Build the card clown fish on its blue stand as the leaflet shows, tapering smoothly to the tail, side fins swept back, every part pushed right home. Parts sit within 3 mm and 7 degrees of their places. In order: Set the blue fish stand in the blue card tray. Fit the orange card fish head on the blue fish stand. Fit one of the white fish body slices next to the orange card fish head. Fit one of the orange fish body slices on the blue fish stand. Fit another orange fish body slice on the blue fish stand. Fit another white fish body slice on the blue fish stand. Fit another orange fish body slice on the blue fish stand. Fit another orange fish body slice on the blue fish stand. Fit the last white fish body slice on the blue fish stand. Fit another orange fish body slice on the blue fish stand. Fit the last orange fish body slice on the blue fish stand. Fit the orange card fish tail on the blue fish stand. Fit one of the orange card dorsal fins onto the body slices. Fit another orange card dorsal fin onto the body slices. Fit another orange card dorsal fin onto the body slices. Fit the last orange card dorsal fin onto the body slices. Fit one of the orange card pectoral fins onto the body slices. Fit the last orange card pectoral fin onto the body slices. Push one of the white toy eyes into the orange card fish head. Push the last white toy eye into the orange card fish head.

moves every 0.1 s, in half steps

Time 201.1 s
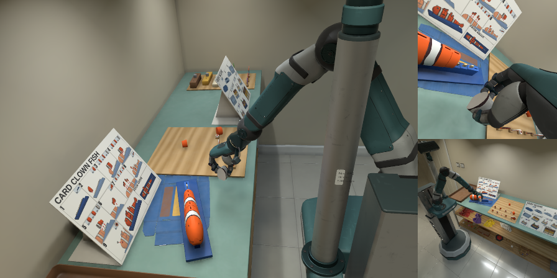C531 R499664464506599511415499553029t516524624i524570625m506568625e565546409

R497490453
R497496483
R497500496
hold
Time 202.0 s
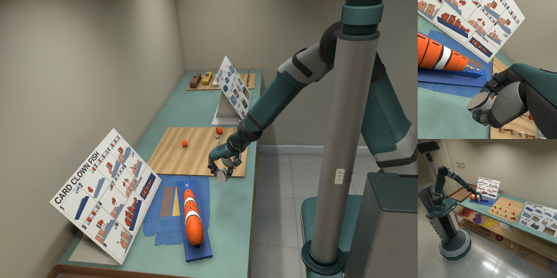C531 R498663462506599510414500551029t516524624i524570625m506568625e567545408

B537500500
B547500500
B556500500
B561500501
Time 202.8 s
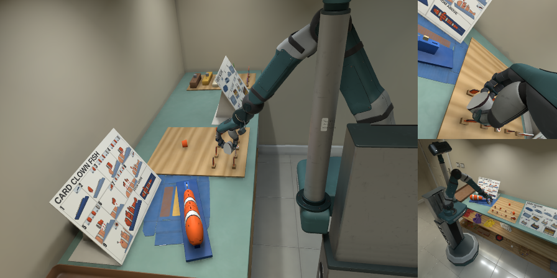C531 R506663508506599510414500551029t516524624i524570625m506568625e575545454

B544500500
B533500500
B520500500
B508500501
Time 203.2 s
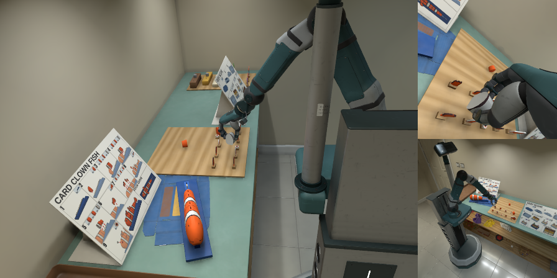C531 R509664523506599510414500551029t516524624i524570625m506568625e577545468

B503500508
B505500519
R499500502 B509500533
R499500502 B512501544
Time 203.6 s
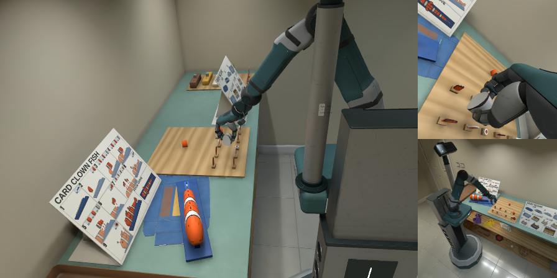C531 R504663520505599510412500547029t516524624i524570625m506568625e575545469

B515501555
B517501563
R500500500 B519501569
B520502574
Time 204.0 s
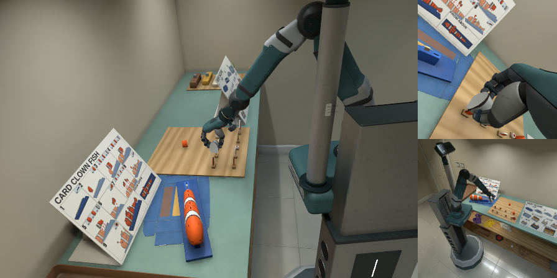C531 R489663506503599511404500530029t516524624i524570625m506568625e569545470

R499500497502498501500 B521502576
B521502575
R500500500500500500500 B520502572
B519501568
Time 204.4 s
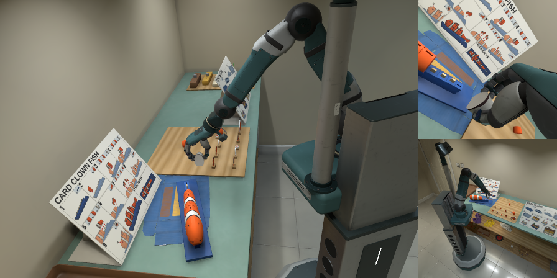C531 R475663486500599512400500506029t516525624i524570625m506568625e561545469

R500500500 B517501561
B515501553
B512501543
B508501531
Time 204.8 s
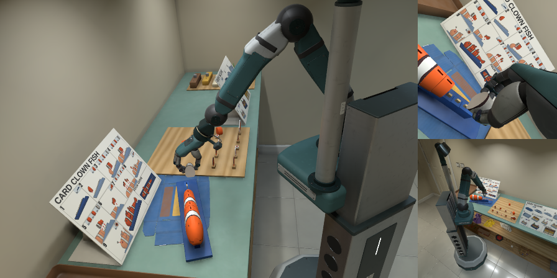C531 R468663471499599512400500490029t516525624i524570625m506568625e555545468

R502500501 B505501519
R502498501
R501498503
hold
